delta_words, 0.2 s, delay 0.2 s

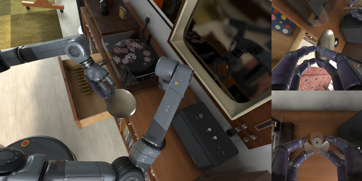R 295 689 448, 41 90 16, 43 -3 -90, 54, tips 22 -36 175, 22 37 175, -22 18 172, -22 -18 172. L -42 682 404, 52 79 -33, 66 -62 -42, 0, tips 22 5 175, 22 -11 174, -22 -9 174, -22 7 175. Camera 965, 11 84 54, 99 -14 0

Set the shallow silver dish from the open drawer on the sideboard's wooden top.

R down 11 away 12 tipnear 3 ccw 4 tipleft 8 close 15t500521493i501469489m501501500r501500500 L right 59 down 20 near 15 tipnear 1 ccw 16 tipright 2t501472482i500538477m500540475r500459471
